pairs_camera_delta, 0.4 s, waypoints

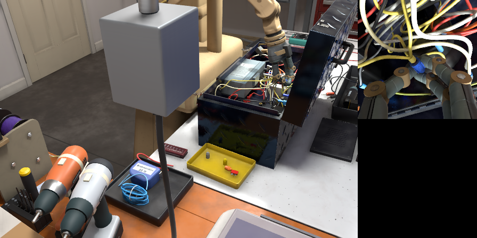R 330 -116 1069, 34 87 35, 77 -47 42, 0, tips 0 -6 122, 10 8 123, -10 1 122. Camera 647, -5 -84 -54

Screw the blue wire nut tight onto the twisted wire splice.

position x=+1 y=-1 z=+0 rotation rx=-12.3 ry=-3.0 rz=+6.9 thumb thumb_x=+0 thumb_y=+4 thumb_z=-2 index index_x=+0 index_y=-4 index_z=-1 middle middle_x=+0 middle_y=-1 middle_z=+0
